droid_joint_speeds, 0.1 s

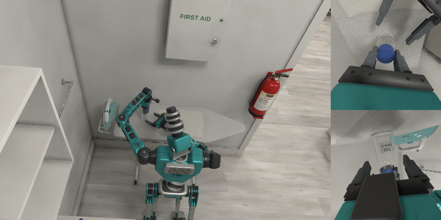R joints 42 -1 -57 90 -164 38 20, 516 199 964, 60 76 -25, -78 62 0, 94. L joints 96 37 -85 72 -88 99 -73, 552 244 1014, 0 0 -100, -95 30 0, 46. Torso joints 178. Camera -798 196 2576, 66 -5 -75, 2 -100 9

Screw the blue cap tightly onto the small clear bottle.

[0.11, -0.21, -0.01, -0.40, 0.02, -0.16, -0.04, 0.00, -0.03, 0.04, 0.04, 0.04, -0.02, 0.02, -1.99, 0.62, 0.000]
